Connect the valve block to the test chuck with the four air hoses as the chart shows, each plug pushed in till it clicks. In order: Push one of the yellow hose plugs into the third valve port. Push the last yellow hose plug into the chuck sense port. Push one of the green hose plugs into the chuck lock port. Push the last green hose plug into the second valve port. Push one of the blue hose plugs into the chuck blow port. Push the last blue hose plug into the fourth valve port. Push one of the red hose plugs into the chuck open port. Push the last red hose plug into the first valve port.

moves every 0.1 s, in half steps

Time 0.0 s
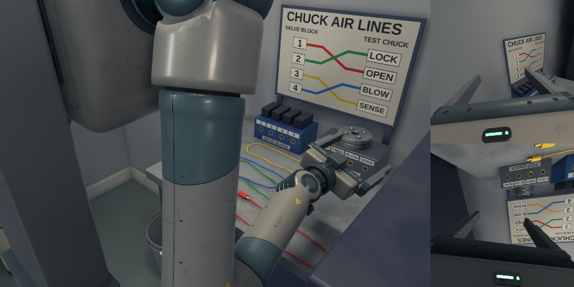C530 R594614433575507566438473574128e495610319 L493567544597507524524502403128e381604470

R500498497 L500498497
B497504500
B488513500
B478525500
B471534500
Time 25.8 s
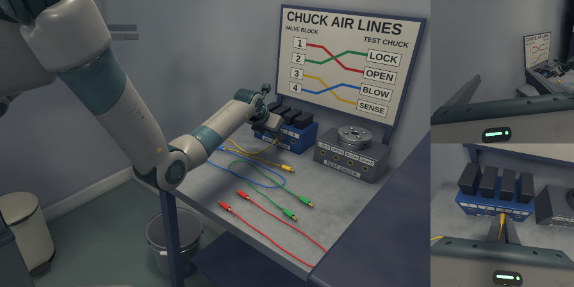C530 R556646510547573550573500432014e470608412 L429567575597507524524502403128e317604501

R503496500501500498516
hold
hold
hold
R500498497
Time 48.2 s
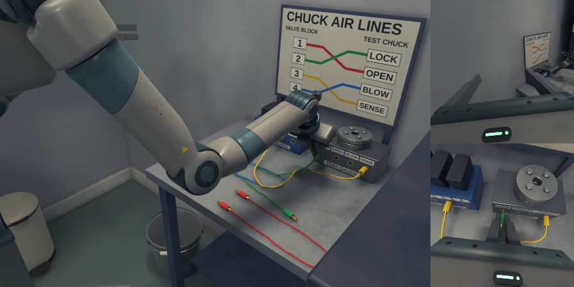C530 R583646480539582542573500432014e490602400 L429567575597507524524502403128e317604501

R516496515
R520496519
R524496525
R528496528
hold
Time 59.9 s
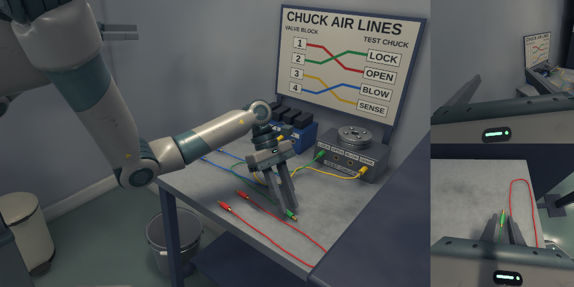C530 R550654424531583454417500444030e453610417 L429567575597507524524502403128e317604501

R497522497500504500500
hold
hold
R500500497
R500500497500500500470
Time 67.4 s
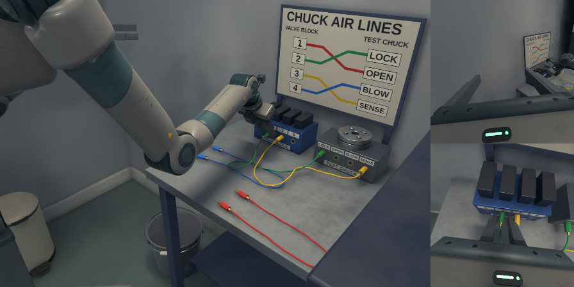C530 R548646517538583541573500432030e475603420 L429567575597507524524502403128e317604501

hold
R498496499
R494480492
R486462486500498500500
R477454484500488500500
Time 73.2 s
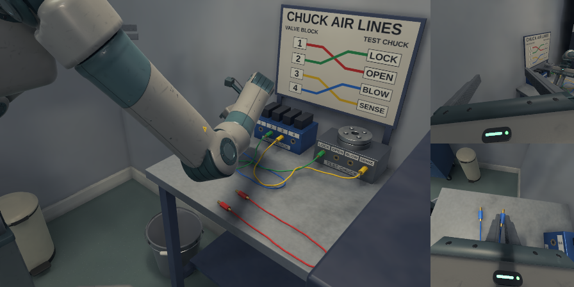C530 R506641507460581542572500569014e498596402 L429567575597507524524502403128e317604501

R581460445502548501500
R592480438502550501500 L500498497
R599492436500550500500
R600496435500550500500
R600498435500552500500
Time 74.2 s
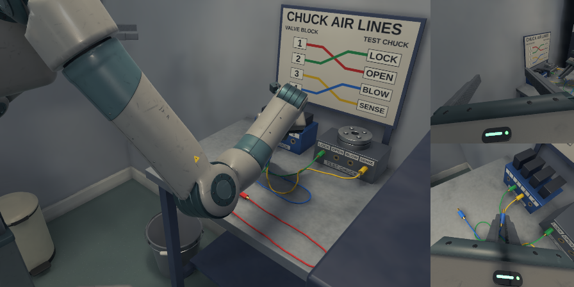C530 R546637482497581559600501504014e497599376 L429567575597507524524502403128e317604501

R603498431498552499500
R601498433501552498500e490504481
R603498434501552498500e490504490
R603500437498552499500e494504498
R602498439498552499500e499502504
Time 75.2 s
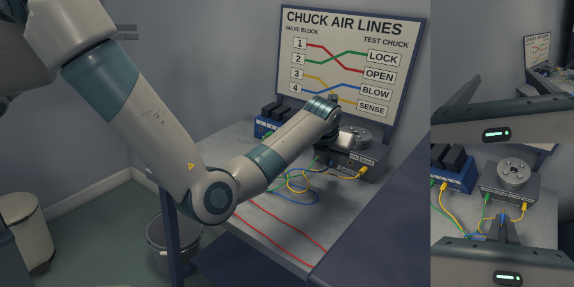C530 R587640458536581546578501438014e496599374 L429567575597507524524502403128e317604501

R569546507498524499500
R555538524
R535522526
R521508522
hold
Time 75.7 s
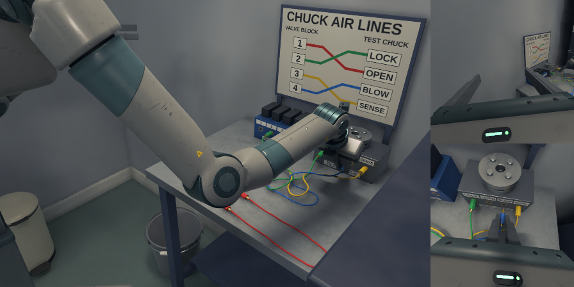C530 R597646462540581543573500432014e500597384 L429567575597507524524502403128e317604501

R505498504
hold
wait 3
R498496499
hold
R502498501
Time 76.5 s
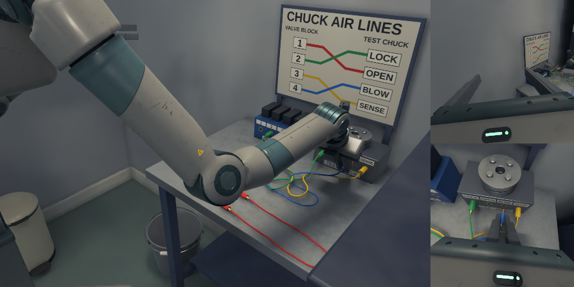C530 R597646462540581543573500432014e501596384 L429567575597507524524502403128e317604501

R507498504
R511498506
R509498508
R508498506
R506498505
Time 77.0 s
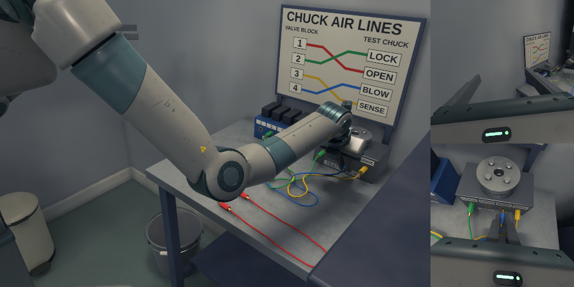C530 R599646464540581543573500432014e502595386 L429567575597507524524502403128e317604501

R506498505
R506498508
R508498509
R513498513
R516498518
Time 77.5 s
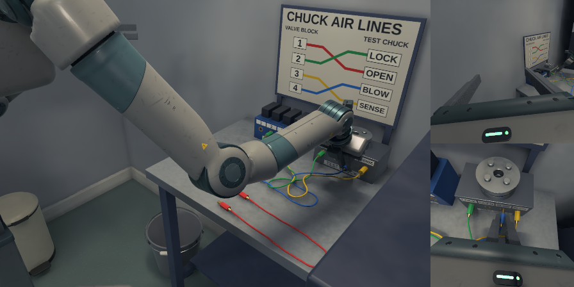C530 R600646464539582542573500432014e503594388 L429567574597507524524502403128e317604501

R521498522
R525498526
R530498530
R530498530
R528496528
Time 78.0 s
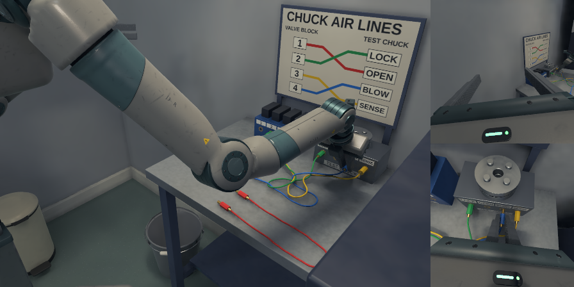C530 R600647464537584540573500432014e505593390 L429567574597507524524502403128e317604502

R519494521
R511492512
R510492510509500492500
hold
hold
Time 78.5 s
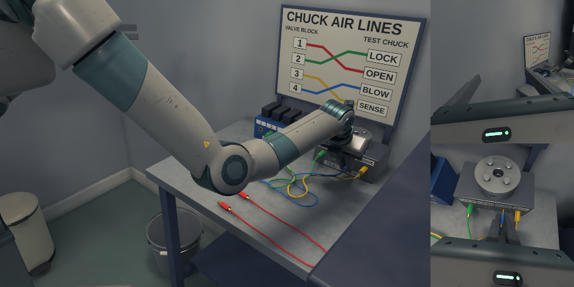C530 R600647464538583541573500432014e504594389 L429567575597507524524502403128e317604502

hold
R505492509
R500492503
R494492498
R489492494
R489494491
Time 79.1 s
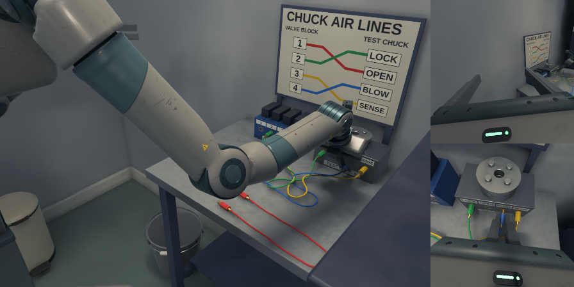C530 R600646465539581543573500432014e503595387 L430567575597507524524502403128e317604501

R490496490
R494496492
hold
hold
hold
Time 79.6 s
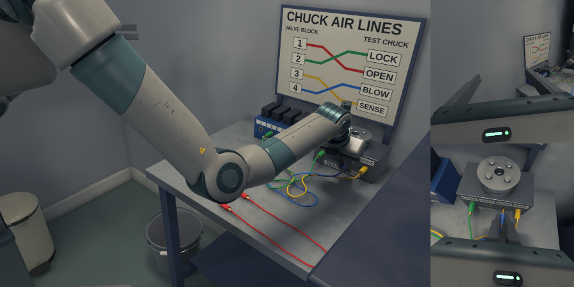C530 R599646463540581543573500432014e502596385 L429567575597507524524502403128e317604501

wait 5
R497498500
hold
hold
R498498499493500505500
R498496499488500511500
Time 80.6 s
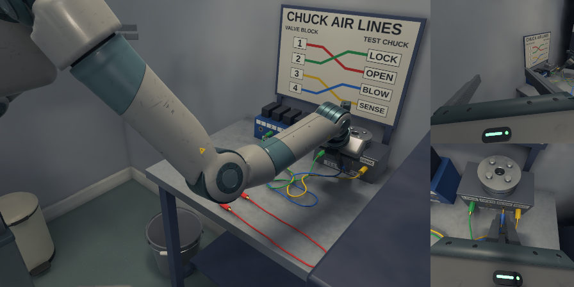C530 R598646463539582542573500432014e502596386 L429567575597507524524502403128e317604501

R502496501488500511500
R502498504
R503498505
R503498505
R505496507
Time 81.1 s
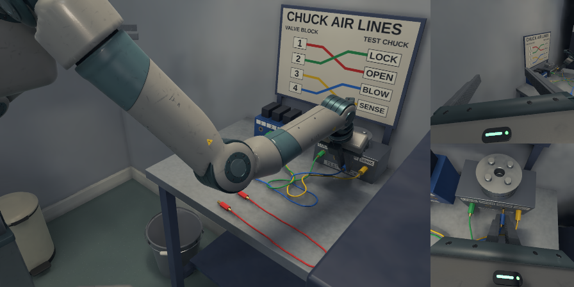C530 R599646464535586538573500432014e505593389 L429567575597507524524502403128e317604501

R506496505
R508498506
R508498506
hold
hold
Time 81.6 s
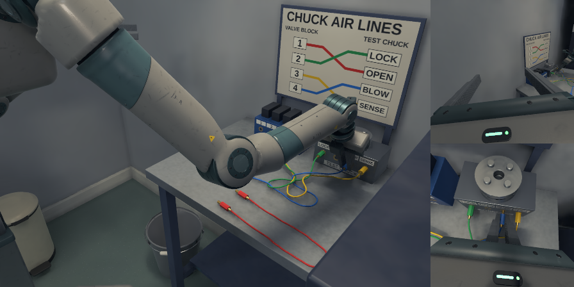C530 R600646465535586538573500432014e507592391 L429567575597507524524502403128e317604501

hold
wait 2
R503494505
R508494509
R513494513
R514496514
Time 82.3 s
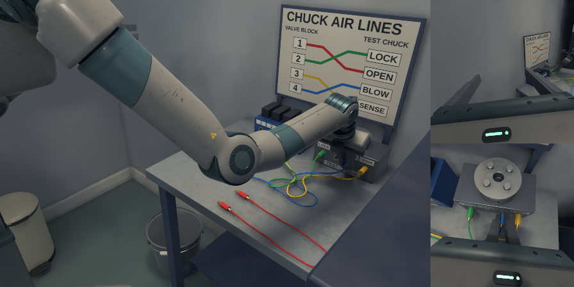C530 R601646466534586537573500432014e507591393 L429567575597507524524502403128e317604501

R516496515
R519496518
hold
hold
R503496503
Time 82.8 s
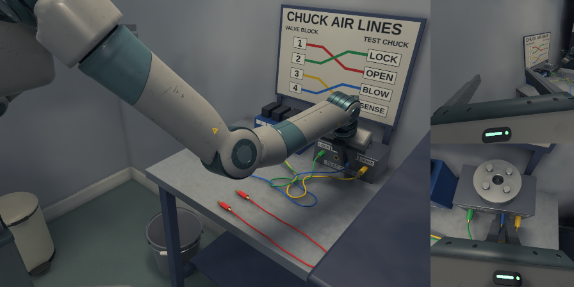C530 R602646467534587537573501432014e509589395 L429567575597507524524502403128e317604501

R495496493
R494496492
hold
hold
hold
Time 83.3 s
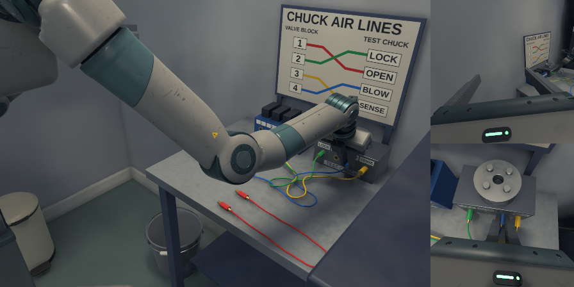C530 R602647467535586538573500432014e508591393 L430567575597507524524502403128e317604501

hold
hold
R500494500
R506494505
R508494506
R506494505
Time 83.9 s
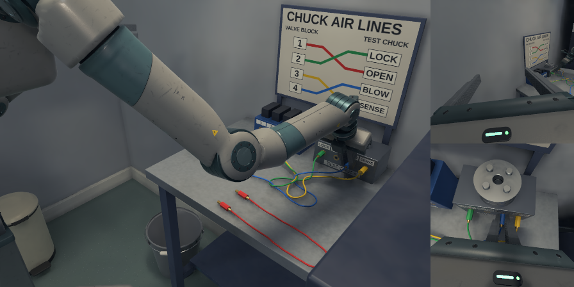C530 R602647467534586538573501432014e508590394 L429567574597507524524502403128e317604501

R503494503
R498496499501500498516
hold
hold
hold
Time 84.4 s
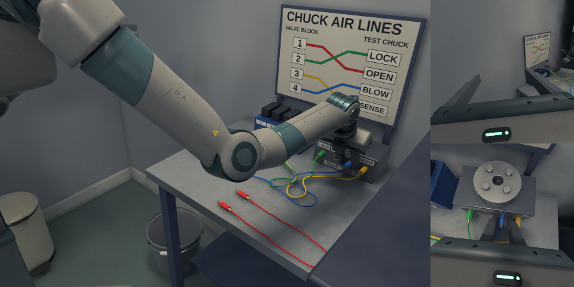C530 R602646468534586538573500432030e508590394 L430567575597507524524502403128e317604501

R495494496
R491478492
R483460489500498500500
R463448488500490500500
R441448490502478501500e485516462
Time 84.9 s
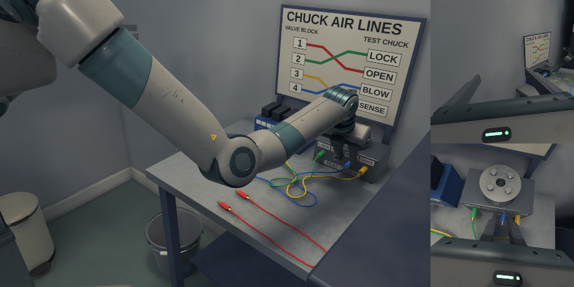C530 R599640466534586539575500434030e507591391 L429567575597507524524502403128e317604501

R426458496503466500500
R418474503504456501500
R418484508503450503500
R419492511503448503500
R417496513503448503500
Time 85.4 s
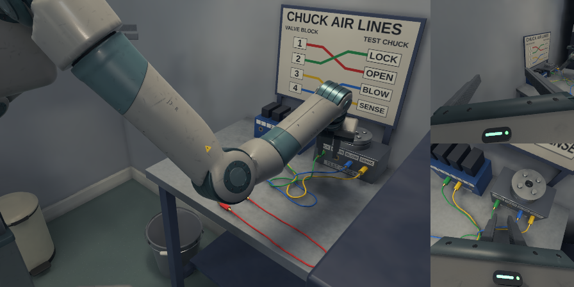C530 R583636467519585549592502460030e505593381 L429567575597507524524502403128e317604501

R416498514503448503500
R416500511503448503500
R414500510503448503500
R414500510503448503500
R417498510503448503500
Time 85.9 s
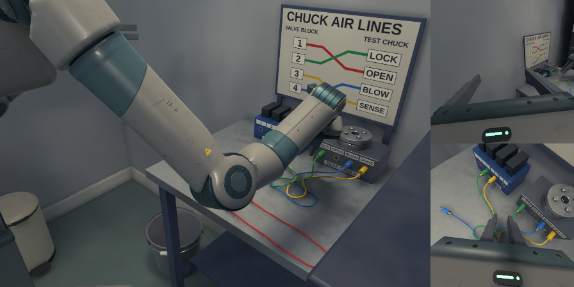C530 R566636470500584554600503496030e505593376 L429567575597507524524502403128e317604501

R419496511504448501500
R419496511504448501500
R419496511503448500500
R419498511502448501500e506496515
R419496511502448501500
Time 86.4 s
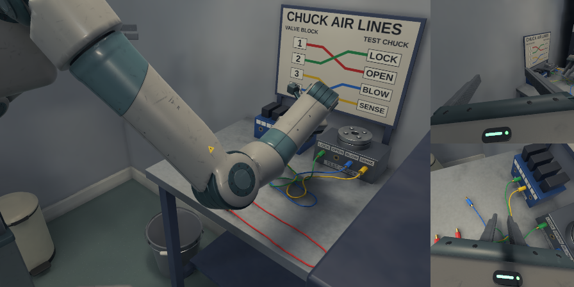C530 R549636472480583551594503533030e506592375 L429567575597507524524502403128e317604501

R418496508502448501500
R418496508503448500500
R416498508503448500500
R416500511501448498500
R417500513501450498500
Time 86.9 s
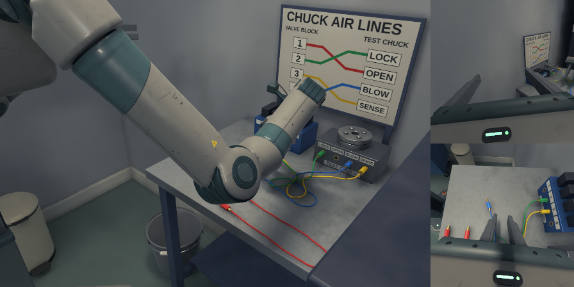C530 R532636475463583541576502565030e507592378 L429567575597507524524502403128e317604501

R419502514501450498500
R419506511501450498500
R420520509501452498500
R424532508501456498500
R440538507500470500500
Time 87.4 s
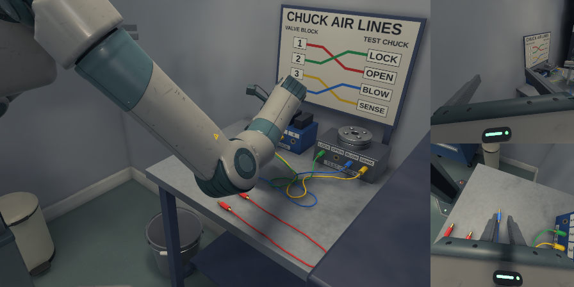C530 R516640477452583528551500586030e506592384 L429567575597507524524502403128e317604501

R455538505500482500500
R473530501
R484522497
hold
hold
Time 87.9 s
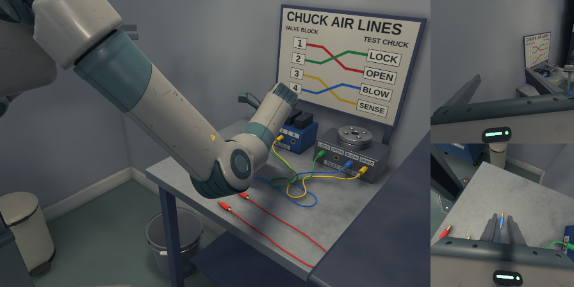C530 R511645477451583525546500589030e504594386 L429567575597507524524502403128e317604501

hold
hold
R501516498
R504534495
R505546494
R505546494
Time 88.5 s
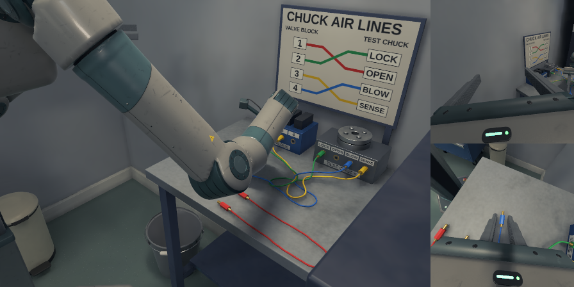C530 R512651477451583525546500589030e503594386 L429567575597507524524502403128e317604501

R502538494
R501528496
R498516496
hold
hold
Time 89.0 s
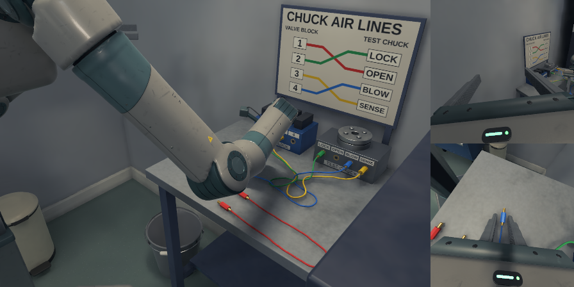C530 R512655477451583525546500589030e502595386 L429567575597507524524502403128e317604501

hold
R501500498500500500470
hold
hold
R498498499
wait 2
R501480498500502500500e499500502
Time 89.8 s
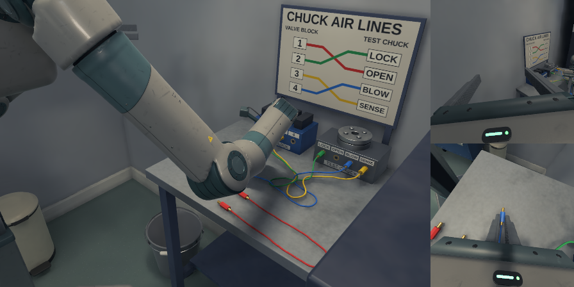C530 R512655477451583525546500589014e502595387 L429567575597507524524502403128e317604501

R504460501500506500500e500500497
R509446502500518500500
R509442502500530500500
R512444505502540501500
R515446507502546501500
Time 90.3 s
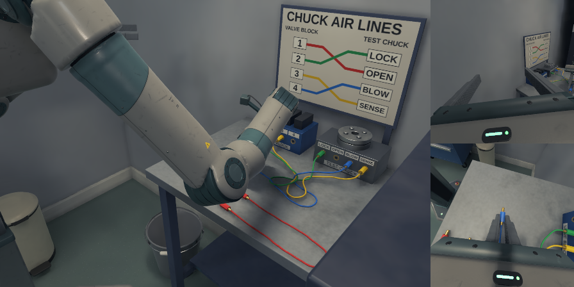C530 R515645478456584533561500579014e501596383 L429567575597507524524502403128e317604501

R521452506502548501500
R526458509500550500500
R534468509500550500500
R540474512500550500500
R542484511500550500500
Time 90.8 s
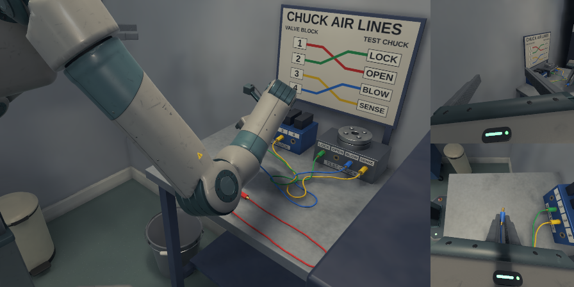C530 R521638480470583546585501553014e498598377 L429567575597507524524502403128e317604501

R545488514500550500500
R545494514501550498500e469518506
R545498514501550498500
R547498512501550498500
R548498511500550500500
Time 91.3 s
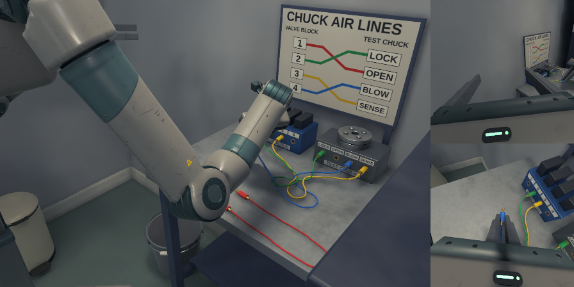C530 R531637483489583554598500520014e492601378 L429567575597507524524502403128e317604501

R551500511500550500500
R550500512500550500500
R548500514501550498500
R548498514501550498500
R548498514501550498500
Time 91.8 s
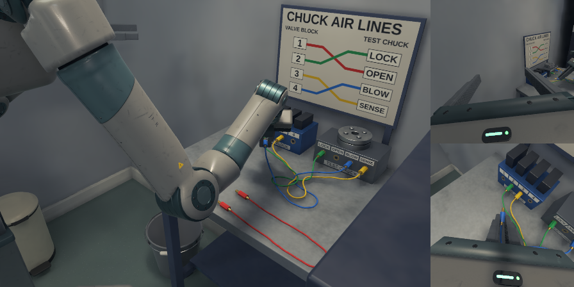C530 R541638486508583555599501485014e487604382 L429567575597507524524502403128e317604501

R548498514498550499500e469514550
R547500512498550499500
R545504514498550499500
R544510515500550500500
R541516516501550498500
